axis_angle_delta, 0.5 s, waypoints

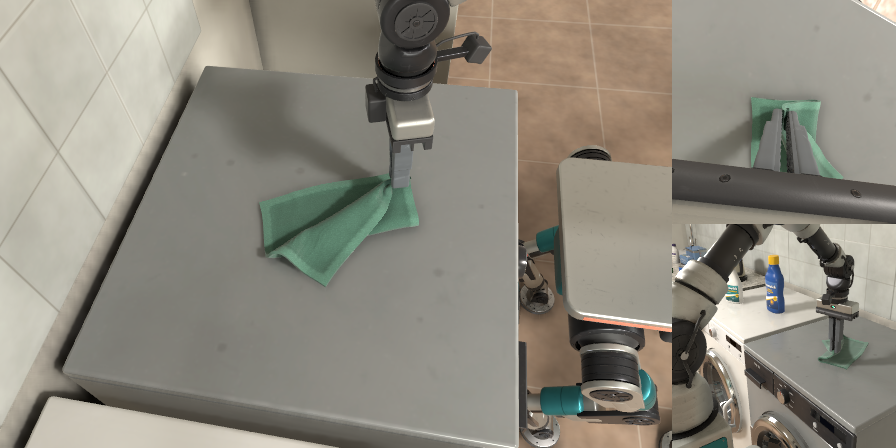R 575 140 911, 0 0 -100, -28 96 0, 7. Camera 539 642 1516, 15 -55 -82, -98 -18 -6

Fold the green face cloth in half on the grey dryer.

position: -0.4 -1.5 -3.0; rotation: -0.01 0.01 1.00 6.7; gripper: 1.6
